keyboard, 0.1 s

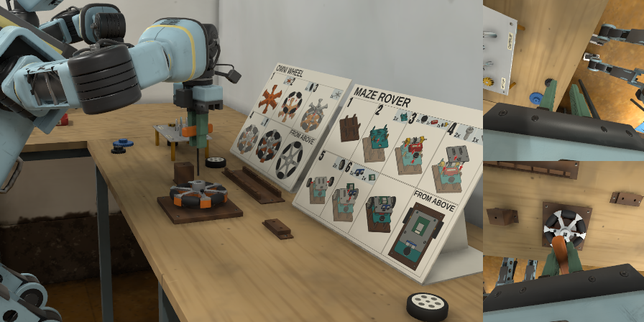R -87 280 1210, 0 100 1, 66 0 -75, 15. L -351 268 1613, 0 100 0, -87 0 -49, 26. Base. Camera 430, 0 26 97, 100 -2 0

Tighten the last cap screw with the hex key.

R> d2 f2 s9 q7 x15
